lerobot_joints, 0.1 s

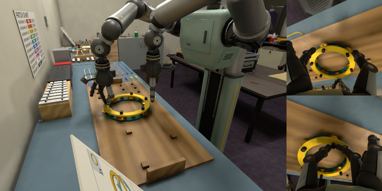R joints 110 -7 -128 60 -65 36 -130, 629 7 894, 0 -3 -100, 31 -95 3, 10, tips 0 -17 145, 23 90 139, 0 11 147, -23 90 139. L joints 120 24 -114 120 -65 18 67, 429 76 922, -2 -3 -100, 47 88 -3, 100, tips 0 60 145, 23 -103 129, 0 -58 147, -23 -102 129. Torso joints 660. Base. Camera 769 685 1239, -39 -81 -43, -90 44 0
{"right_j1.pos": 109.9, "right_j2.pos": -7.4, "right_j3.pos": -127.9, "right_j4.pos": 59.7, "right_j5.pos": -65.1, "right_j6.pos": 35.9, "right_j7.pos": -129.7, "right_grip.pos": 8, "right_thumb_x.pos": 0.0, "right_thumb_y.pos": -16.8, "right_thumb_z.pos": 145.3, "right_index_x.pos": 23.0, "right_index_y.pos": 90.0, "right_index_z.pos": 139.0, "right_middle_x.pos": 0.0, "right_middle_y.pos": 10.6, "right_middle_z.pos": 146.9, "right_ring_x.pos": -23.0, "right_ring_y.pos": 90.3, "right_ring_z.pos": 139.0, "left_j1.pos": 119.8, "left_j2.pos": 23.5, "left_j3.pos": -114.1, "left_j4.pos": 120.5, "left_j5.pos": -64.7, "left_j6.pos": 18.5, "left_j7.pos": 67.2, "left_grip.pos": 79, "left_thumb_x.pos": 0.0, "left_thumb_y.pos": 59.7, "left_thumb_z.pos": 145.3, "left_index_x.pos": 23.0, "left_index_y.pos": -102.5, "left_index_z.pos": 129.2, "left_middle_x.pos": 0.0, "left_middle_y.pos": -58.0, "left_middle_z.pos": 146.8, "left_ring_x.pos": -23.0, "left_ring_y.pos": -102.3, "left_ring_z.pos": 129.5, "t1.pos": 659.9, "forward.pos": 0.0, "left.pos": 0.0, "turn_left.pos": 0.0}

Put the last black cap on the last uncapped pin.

{"right_j1.pos": 109.7, "right_j2.pos": -7.4, "right_j3.pos": -128.0, "right_j4.pos": 59.5, "right_j5.pos": -65.0, "right_j6.pos": 35.8, "right_j7.pos": -129.8, "right_grip.pos": 0, "right_thumb_x.pos": 0.0, "right_thumb_y.pos": -12.2, "right_thumb_z.pos": 144.0, "right_index_x.pos": 23.0, "right_index_y.pos": 89.1, "right_index_z.pos": 139.1, "right_middle_x.pos": 0.0, "right_middle_y.pos": 4.5, "right_middle_z.pos": 144.6, "right_ring_x.pos": -23.0, "right_ring_y.pos": 94.5, "right_ring_z.pos": 135.9, "left_j1.pos": 119.8, "left_j2.pos": 23.5, "left_j3.pos": -114.1, "left_j4.pos": 120.5, "left_j5.pos": -64.7, "left_j6.pos": 18.5, "left_j7.pos": 67.2, "left_grip.pos": 80, "left_thumb_x.pos": 0.0, "left_thumb_y.pos": 60.1, "left_thumb_z.pos": 145.2, "left_index_x.pos": 23.0, "left_index_y.pos": -102.1, "left_index_z.pos": 129.7, "left_middle_x.pos": 0.0, "left_middle_y.pos": -58.4, "left_middle_z.pos": 146.7, "left_ring_x.pos": -23.0, "left_ring_y.pos": -102.3, "left_ring_z.pos": 129.6, "t1.pos": 659.9, "forward.pos": 0.0, "left.pos": 0.0, "turn_left.pos": 0.0}
